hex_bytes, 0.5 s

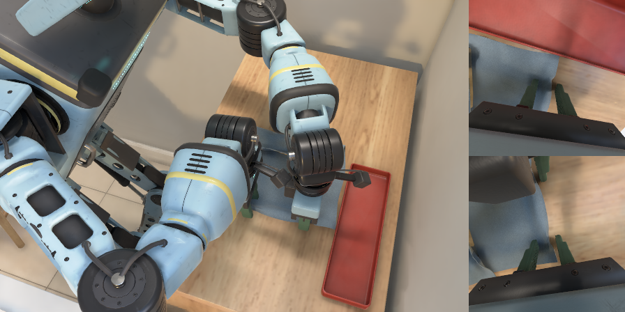R 26 755 458, 17 99 -2, -28 3 -96, 35. L 136 756 430, 4 100 1, -28 3 -96, 35. Base. Camera 771, -1 79 61, 100 1 0

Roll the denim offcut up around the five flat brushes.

7FF7FF835800800800AFA7FC80683B800800800AF7800800800
